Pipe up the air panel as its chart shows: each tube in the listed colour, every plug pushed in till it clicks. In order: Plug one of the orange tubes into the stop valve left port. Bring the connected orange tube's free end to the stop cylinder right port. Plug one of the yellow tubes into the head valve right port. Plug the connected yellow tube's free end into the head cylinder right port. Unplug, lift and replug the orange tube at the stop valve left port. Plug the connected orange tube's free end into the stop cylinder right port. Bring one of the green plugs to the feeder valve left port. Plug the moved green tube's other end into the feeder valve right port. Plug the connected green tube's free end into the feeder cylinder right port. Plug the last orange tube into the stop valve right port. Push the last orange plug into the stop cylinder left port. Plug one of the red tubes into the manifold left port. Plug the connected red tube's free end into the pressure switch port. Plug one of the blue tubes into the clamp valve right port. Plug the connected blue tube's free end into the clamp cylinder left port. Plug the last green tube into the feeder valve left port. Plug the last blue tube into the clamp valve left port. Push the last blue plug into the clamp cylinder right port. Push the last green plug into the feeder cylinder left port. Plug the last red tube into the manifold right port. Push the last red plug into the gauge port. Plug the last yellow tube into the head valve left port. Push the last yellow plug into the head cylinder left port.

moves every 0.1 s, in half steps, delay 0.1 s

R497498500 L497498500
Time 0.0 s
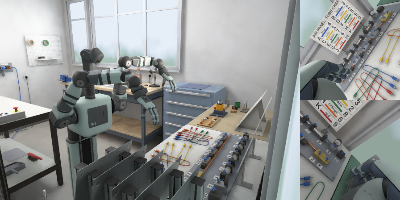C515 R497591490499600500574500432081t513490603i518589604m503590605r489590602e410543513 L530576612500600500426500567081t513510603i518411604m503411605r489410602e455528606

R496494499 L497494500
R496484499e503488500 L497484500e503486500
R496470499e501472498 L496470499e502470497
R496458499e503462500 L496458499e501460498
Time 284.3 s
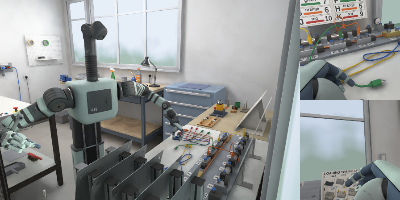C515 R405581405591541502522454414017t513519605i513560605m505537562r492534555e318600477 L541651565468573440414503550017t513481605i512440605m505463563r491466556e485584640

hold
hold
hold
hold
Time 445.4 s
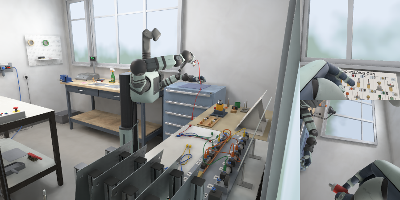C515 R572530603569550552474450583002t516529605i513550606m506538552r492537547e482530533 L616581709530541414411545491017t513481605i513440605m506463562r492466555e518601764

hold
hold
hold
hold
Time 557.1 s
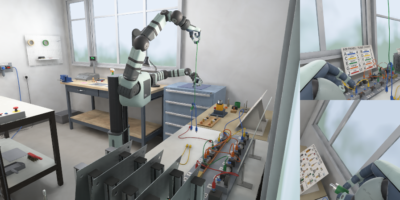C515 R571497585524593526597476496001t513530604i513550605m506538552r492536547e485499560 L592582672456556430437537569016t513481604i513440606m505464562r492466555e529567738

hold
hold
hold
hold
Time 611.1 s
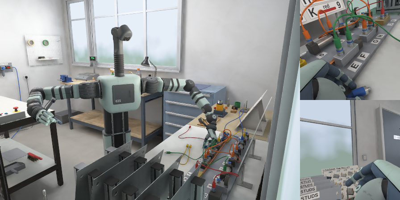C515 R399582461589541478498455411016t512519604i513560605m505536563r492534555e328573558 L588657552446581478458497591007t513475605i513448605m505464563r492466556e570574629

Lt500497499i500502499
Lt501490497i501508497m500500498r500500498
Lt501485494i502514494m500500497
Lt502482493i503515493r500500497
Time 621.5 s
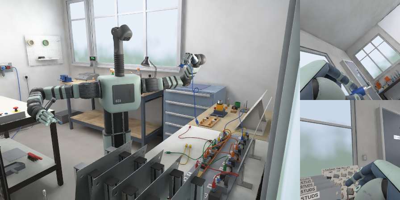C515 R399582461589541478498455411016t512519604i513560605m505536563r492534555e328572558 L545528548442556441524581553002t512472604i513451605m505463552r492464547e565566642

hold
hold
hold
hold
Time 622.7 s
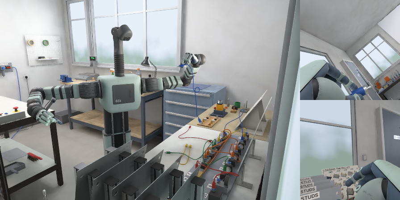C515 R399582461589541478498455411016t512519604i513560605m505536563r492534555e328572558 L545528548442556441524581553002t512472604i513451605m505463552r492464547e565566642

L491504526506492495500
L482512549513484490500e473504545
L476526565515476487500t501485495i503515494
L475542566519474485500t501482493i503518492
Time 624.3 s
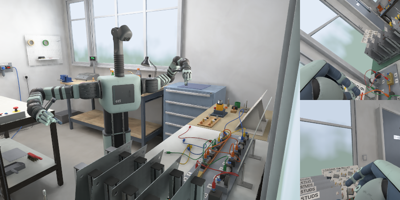C515 R399582461589541478498455411016t512519604i513560605m505536563r492534555e328573558 L556561575501590457501543590000t507460602i515462603m505464562r492466555e537564671

Lt506501501i500499501m500500498r500500498
Lt505501500m500500497
Lr500500497
Li501499501m500500498
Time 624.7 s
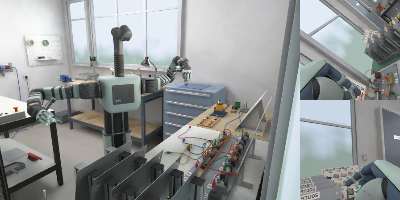C515 R399582461589541478498455411016t512519604i513560605m505536563r492534555e328573558 L555561575501590457501543590000t507460602i515462604m505463560r492466554e537564671

Lt504503502i500497501
Lt504502501i500497501m500500501r500500501
Lt504500501i501499501m500500501r500500501
Lt504500500m500500499r500499500
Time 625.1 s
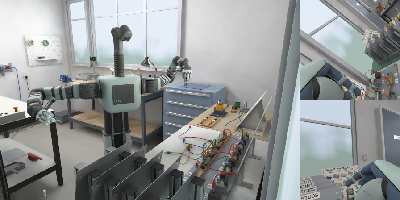C515 R399582461589541478498455411016t512519604i513560605m505536563r492534555e328573558 L555561575501590457501543590000t507460602i516462604m505463559r492466552e537564671

Lr500499498
Lt503504501i500495501m501500500r500500499
Lt503503501i500495501m500500502r500501501
Li500496501
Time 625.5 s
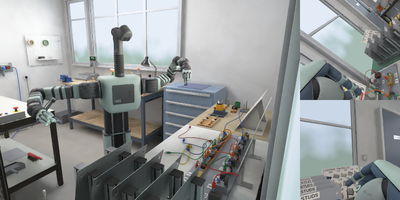C515 R399582461589541478498455411016t512519604i513560605m505536563r492534555e328573558 L555561575501590457501543590000t508460602i517463604m505463558r492465552e537564671

Lt502501501
hold
hold
Lt503502501
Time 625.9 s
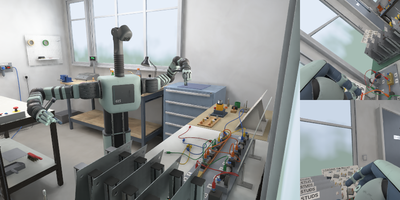C515 R399582461589541478498455411016t512519604i513560605m505536563r492534555e328573558 L555561575501590457501543590000t508461602i517463604m505463560r492466553e537564671

Li501495502r500500501
Lm500500501
Lt502502501
Lt502502500
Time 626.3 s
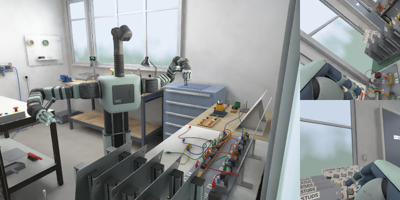C515 R399582461589541478498455411016t512519604i513560605m505536563r492534555e328573558 L555561575501590457501543590000t508461602i517461604m505463561r492466554e537564671

Lt502501500i501498501
Lt502500500i501499500m500500499r500499499
Lm500500498r500499498
Li500499500m500500497
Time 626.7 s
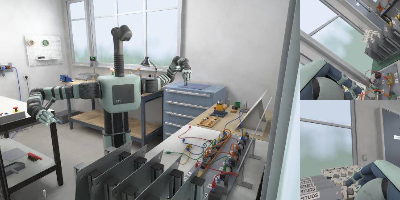C515 R399582461589541478498455411016t512519604i513560605m505536563r492534555e328573558 L555561575501590457501543590000t508460601i518462604m505463561r492466554e537564671

Lr500500498
Li500499501m500500498
hold
hold
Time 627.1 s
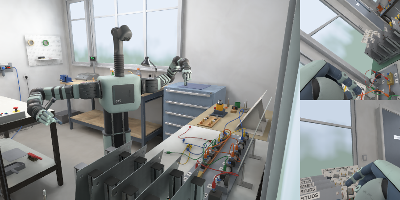C515 R399582461589541478498455411016t512519604i513560605m505536563r492534555e328573558 L555561575501590457501543590000t508460602i518462604m505463558r492466551e537564671

hold
hold
Li500498501
Lm500500501r500500501
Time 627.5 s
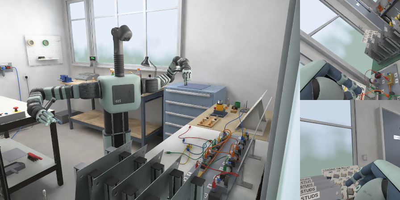C515 R399582461589541478498455411016t512519604i513560605m505536563r492534555e328573558 L555561575501590457501543590000t508460602i518461604m505463557r492466551e537564671

Lt502501501
hold
Lt502502501m500500501
Lm500500501r500500501
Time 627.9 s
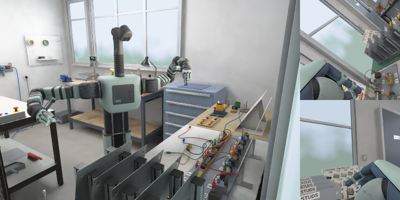C515 R399582461589541478498455411016t512519604i513560605m505536563r492534555e328573558 L555561575501590457501543590000t508460602i518461604m505463558r492466552e537564671

Li500498501m500500501
Lm500500501
hold
Lt502500500i501500500
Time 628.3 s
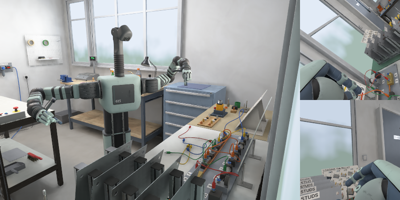C515 R399582461589541478498455411016t512519604i513560605m505536563r492534555e328573558 L555561575501590457501543590000t508461602i518461604m505463559r492466553e537564671

Lm500500499r500500499
Lm500500498
Li500499500r500500498
hold
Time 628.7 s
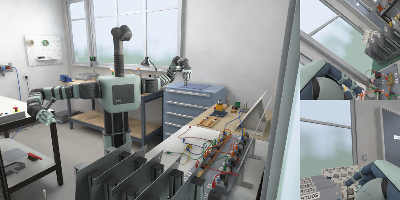C515 R399582461589541478498455411016t512519604i513560605m505536563r492534555e328573558 L555561575501590457501543590000t509460602i518462604m505463558r492466552e537564671

hold
R520502513504494505500 Lt501501501
R542510524507488510500 Lt501508502i499493503m500500501r500500502
R555526530509484514500 L502500501t501518502i499484503m500500503r500500504
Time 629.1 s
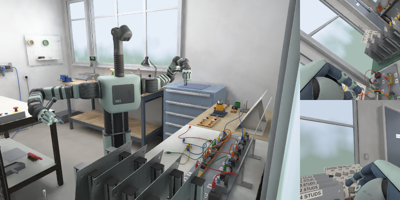C515 R402582463588543481502457410016t512519604i513560605m505536563r492534555e328573558 L555561575501590457501543590000t508460602i518461604m505463558r492466551e537564671

R560544531511480516500 L504502498499500502500t502522501i499479502m500500504
R558562529512478517500 L511508486494496511500t501516500i498484500
R557578528514476521500 L519516472491492521500t501508500m500500502
R552588524514474521500 L524522463489492527500i498497500
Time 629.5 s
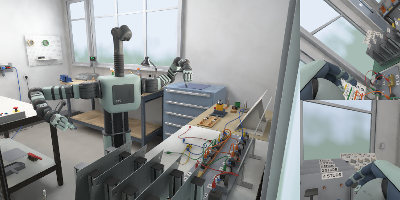C515 R414594470584555499521466408016t512519604i513560605m505536563r492534555e329571552 L557562573497589455497545589016t510481603i516441606m505464562r492466555e538565671

R547594521514474521500 L526524459485490529500t501500501i498500500r500501501
R543598520516474522500 L526526459485490529500t501500501
R538598519516474522500 L525526461485490529500t501499500i498501499
R535600517514474521500 L525524461485490529500t501499500
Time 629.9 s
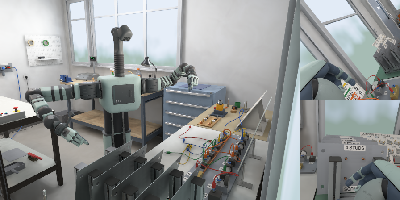C515 R424615475572566521543481412016t512519604i513560605m505536563r492534555e332570539 L562568564481582446481551584018t511482604i514440606m505464562r492466556e542570668

R532598514514474521500 L525524461485488529500t502499500
R527586513511478518500 L525526461485488529500
R522568511509484514500 L525526461484490531500
R511538508507492508500 L524524463484490531500
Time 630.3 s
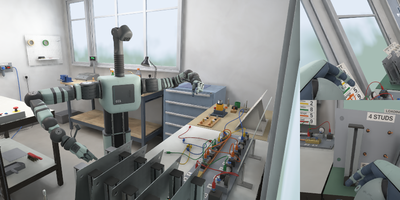C515 R430636479556572540560497420016t512519604i513560605m505536563r492534555e340572524 L567573554469570435462553576016t513481604i513440605m505464562r492467556e546574665

L524524463485490529500
R498498503499500502500 L524524463485490529500
L522524461485490529500
L522526461485490529500
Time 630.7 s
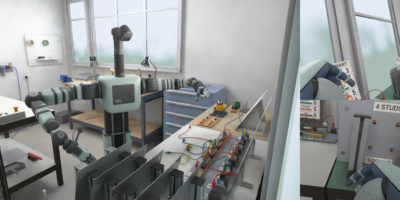C515 R431639480553573542562500422016t512519604i513560605m505536563r492534555e342572521 L573579544459552425443550566016t513481604i513440605m505464562r492467556e551577660

L521524466487490527500
L513514480492494517500
hold
hold
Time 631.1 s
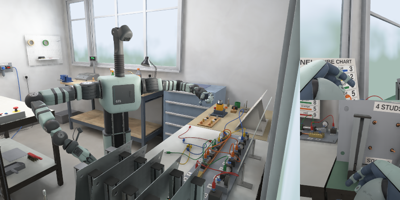C515 R431639479553573542562500422016t512519604i513560605m505536563r492534555e342572521 L577582538456541420434545560016t513481604i513440605m505464562r492467556e554578656

hold
hold
hold
B499503503
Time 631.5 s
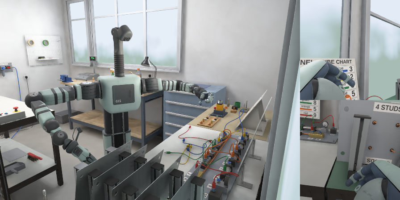C515 R431638480553573542562500422016t512519604i513560605m505536563r492534555e342572521 L576582538456541420434545560016t513481604i513440605m505464562r492467556e554578657

L499500502 B494513512
R500498503 B488526525
B482538537
B477547545
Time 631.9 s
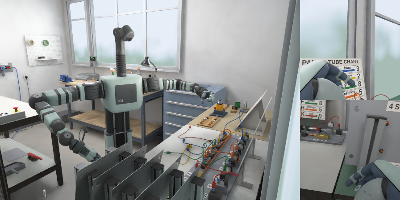C515 R442639484551573545566500425016t512519604i513560605m505536563r492534555e350572521 L583582550460542418431545557016t513481604i513440605m505464562r492467556e556578665

B474552550
B474552550
B477548547
R492502497501500498500 B480541540
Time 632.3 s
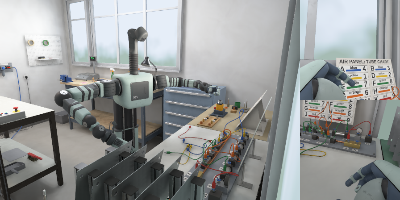C515 R480638509543574553578500437016t512519604i513560605m505536563r492534555e384572530 L609582599474541413423545544016t513481604i513440605m505464562r492467556e561578708

B485531531
B491518518
B497508508
B499510509
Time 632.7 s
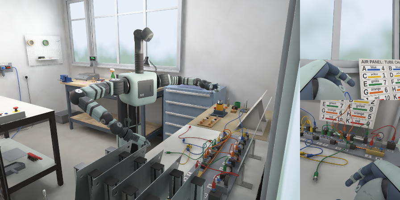C515 R492638520539573555581500442016t512519604i513560605m505536563r492534555e395572533 L616582617480541411420545539016t513481604i513440605m505464562r492467556e561578722

B497522519
B494536531
B492546540
B491552546
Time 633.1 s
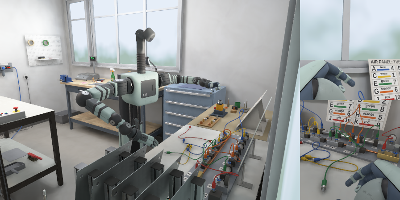C515 R507639528536572559585500448016t512519604i513560605m505536563r492534555e407572536 L623582633486542410418545534016t513481604i513440605m505464562r492467556e562578734

B490555548
R494502495 B490554547
B491548543
B493539536
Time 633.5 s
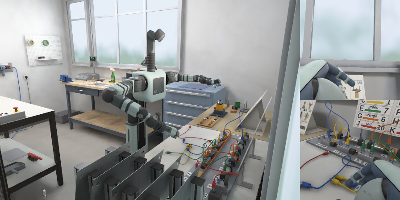C515 R539638555527573563592500461016t512519604i513560605m505536563r492534555e437572547 L639582676499541409413545521016t513481604i513440605m505464562r492467556e562578765

B495528525
B497516513
hold
hold
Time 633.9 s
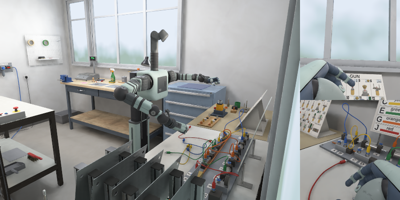C515 R551638568523573564594500467016t512519604i513560605m505536563r492534555e453572555 L643582695505541409412545516016t513481604i513440605m505464562r492467556e561578783

hold
hold
hold
hold
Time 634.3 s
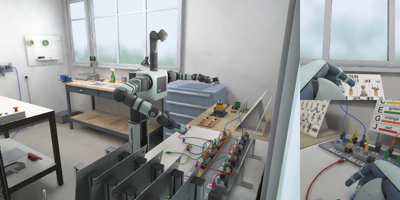C515 R550639567523573565594500466016t512519604i513560605m505536563r492534555e453572555 L642582694505541409412545516016t513481604i513440605m505464562r492467556e561578782

hold
hold
hold
R494528498
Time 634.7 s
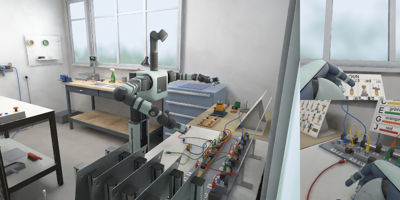C515 R550639567523573564594500466016t512519604i513560605m505536563r492534555e453572555 L642582694505541409412545516016t513481604i513440605m505464562r492467556e561578782

R494554498
R497558498
R498548499
R497526500
